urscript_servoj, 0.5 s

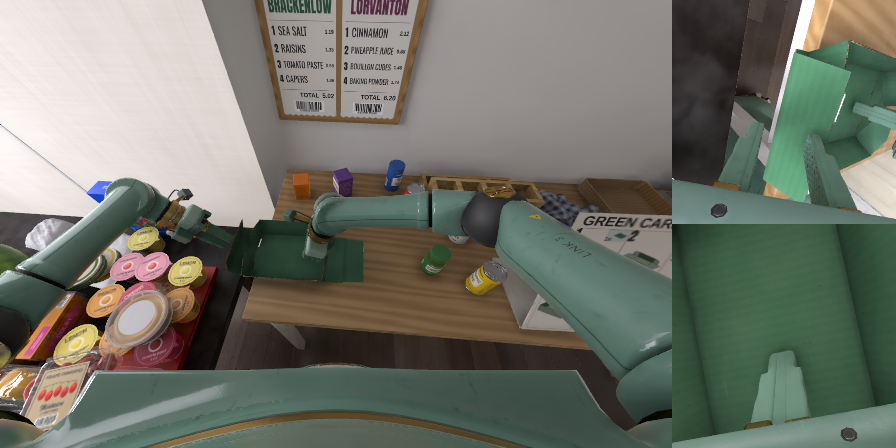R joints 71 6 -102 77 90 -58 3, 430 84 16, 3 37 -93, 100 -6 0, 0. L joints 31 50 -31 82 123 -97 35, 442 303 67, -4 -62 -78, -5 -78 62, 36. Torso joints 383. Base. Head 0 54. Camera 122 0 590, 58 0 -81, 0 -100 0
servoj([1.2429, 0.1134, -1.7800, 1.3416, 1.5624, -1.0155, 0.0515]) # right
rq_move(255) # right
servoj([0.5421, 0.8810, -0.5490, 1.4321, 2.1526, -1.6994, 0.6073]) # left
rq_move(171) # left
set_torso([0.383])
set_base([0.000, 0.000, 0.0000])
set_head([-0.0008, 0.9478])

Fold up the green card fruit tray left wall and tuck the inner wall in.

servoj([1.2296, 0.1053, -1.7842, 1.3184, 1.5620, -1.0105, 0.0377]) # right
servoj([0.5064, 0.8031, -0.5129, 1.3291, 2.2926, -1.6988, 0.4887]) # left
set_base([0.000, 0.000, -0.0001])
